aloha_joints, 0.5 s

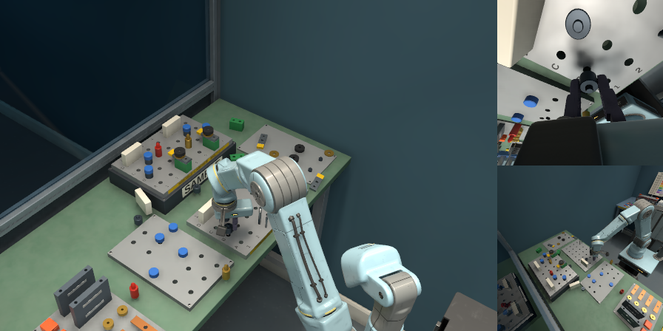R joints 13 27 -12 107 -7 54 2, 505 -180 917, 0 -1 -100, -70 -71 1, 24. Torso joints 449. Base. Camera -138 662 2070, 42 -63 -66, -81 -59 4
[0.225, 0.478, -0.207, 1.864, -0.130, 0.940, 0.036, 0.33, 0.449, 0.000, 0.000, 0.000]

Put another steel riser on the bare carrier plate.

[0.227, 0.507, -0.201, 1.889, -0.100, 0.869, 0.052, 0.19, 0.449, 0.000, 0.000, 0.000]
